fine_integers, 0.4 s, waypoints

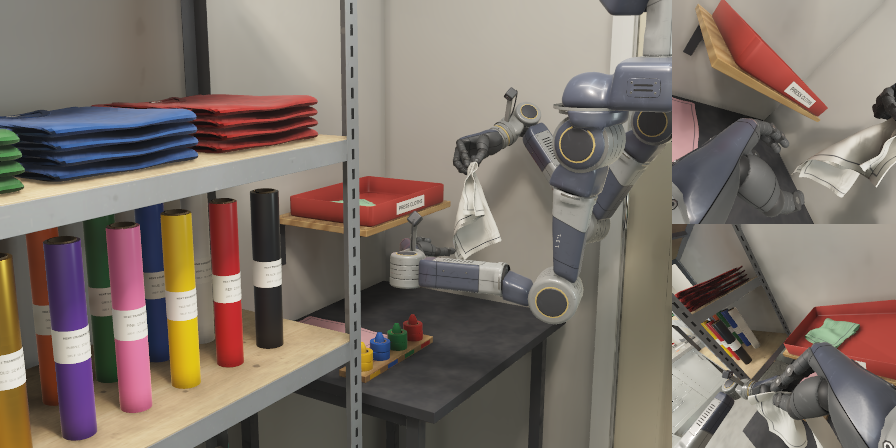R 465 -52 1182, -32 81 -50, 93 36 -1, 0, tips 14 37 125, 24 48 125, 5 50 127, -10 43 56, -22 42 51. L 488 45 1005, -24 -96 -13, -97 24 0, 62, tips 15 -8 124, 24 -85 125, 6 -85 126, -9 -40 66, -21 -39 60. Base. Camera -461 1658 1490, 59 -77 -22, -79 -61 -2
46523,-5227,118190,-12330,-17923,-7041,0,1386,3693,12518,2416,4777,12491,530,4999,12669,-1009,4338,5571,-2180,4151,5084,48772,4461,100472,11106,-14219,9803,6162,1525,-842,12400,2401,-8463,12529,606,-8546,12551,-949,-3995,6572,-2144,-3876,5964,0,0,0

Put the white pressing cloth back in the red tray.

47150,-5614,117682,-13681,-17372,-7727,16,1726,6277,11483,2069,3888,12098,518,3619,11887,-1038,4292,5573,-2112,4063,5164,47961,7802,103200,12135,-13899,10469,6169,1530,-839,12401,2398,-8483,12529,600,-8581,12544,-949,-3996,6541,-2129,-3878,5971,10,0,0
